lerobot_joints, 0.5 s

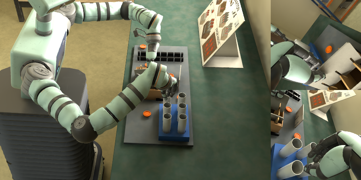R joints 79 67 -38 92 123 -91 16, 583 -215 173, 0 0 -100, 61 80 0, 13, tips 13 27 104, 20 52 106, 5 52 105. L joints 85 42 -48 96 119 -81 -1, 513 -18 133, 8 -10 -99, 1 99 -10, 0, tips 12 -34 105, 20 -45 106, 5 -45 106. Torso joints 172. Base. Camera 544 -1227 1146, -6 73 -68, 100 7 -2
{"right_j1.pos": 78.7, "right_j2.pos": 66.9, "right_j3.pos": -37.5, "right_j4.pos": 91.7, "right_j5.pos": 122.8, "right_j6.pos": -91.5, "right_j7.pos": 15.9, "right_grip.pos": 16, "right_thumb_x.pos": 13.2, "right_thumb_y.pos": 26.9, "right_thumb_z.pos": 104.3, "right_index_x.pos": 20.1, "right_index_y.pos": 52.1, "right_index_z.pos": 105.7, "right_middle_x.pos": 5.4, "right_middle_y.pos": 52.0, "right_middle_z.pos": 104.9, "left_j1.pos": 85.4, "left_j2.pos": 41.8, "left_j3.pos": -47.8, "left_j4.pos": 95.8, "left_j5.pos": 118.7, "left_j6.pos": -81.1, "left_j7.pos": -0.7, "left_grip.pos": 0, "left_thumb_x.pos": 12.0, "left_thumb_y.pos": -33.6, "left_thumb_z.pos": 104.8, "left_index_x.pos": 20.0, "left_index_y.pos": -44.7, "left_index_z.pos": 105.9, "left_middle_x.pos": 5.0, "left_middle_y.pos": -44.7, "left_middle_z.pos": 106.2, "t1.pos": 171.6, "forward.pos": 0.0, "left.pos": 0.0, "turn_left.pos": 0.0}

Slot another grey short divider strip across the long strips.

{"right_j1.pos": 78.7, "right_j2.pos": 67.0, "right_j3.pos": -37.5, "right_j4.pos": 91.8, "right_j5.pos": 122.8, "right_j6.pos": -91.4, "right_j7.pos": 16.0, "right_grip.pos": 16, "right_thumb_x.pos": 13.1, "right_thumb_y.pos": 26.7, "right_thumb_z.pos": 104.3, "right_index_x.pos": 20.1, "right_index_y.pos": 52.2, "right_index_z.pos": 105.6, "right_middle_x.pos": 5.4, "right_middle_y.pos": 52.1, "right_middle_z.pos": 104.8, "left_j1.pos": 85.4, "left_j2.pos": 39.8, "left_j3.pos": -48.7, "left_j4.pos": 89.5, "left_j5.pos": 124.5, "left_j6.pos": -83.5, "left_j7.pos": -2.2, "left_grip.pos": 0, "left_thumb_x.pos": 12.3, "left_thumb_y.pos": -42.8, "left_thumb_z.pos": 101.8, "left_index_x.pos": 18.6, "left_index_y.pos": -40.1, "left_index_z.pos": 104.2, "left_middle_x.pos": 4.6, "left_middle_y.pos": -38.8, "left_middle_z.pos": 103.5, "t1.pos": 171.6, "forward.pos": 0.1, "left.pos": -0.2, "turn_left.pos": 0.0}
